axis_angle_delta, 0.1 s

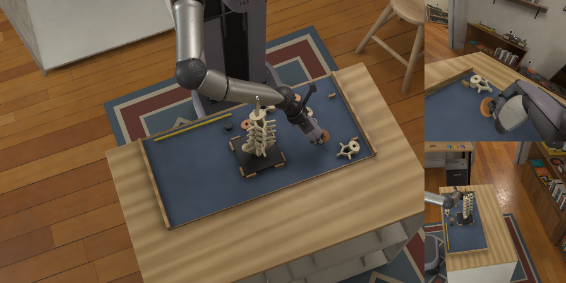R 510 86 844, -4 45 -89, 100 9 0, 0, tips 18 37 67, 14 42 105, 5 37 63, -8 34 56. Base. Camera 1181 -386 2475, -43 8 -90, 33 94 -7

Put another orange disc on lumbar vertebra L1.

position: 0.0 0.1 0.0; rotation: -0.53 0.44 0.73 0.4; thumb: 0.0 0.0 0.0; index: 0.0 -0.2 0.0; middle: 0.0 0.0 0.0; ring: 0.0 0.0 0.0
base: 0.0 0.0 0.0
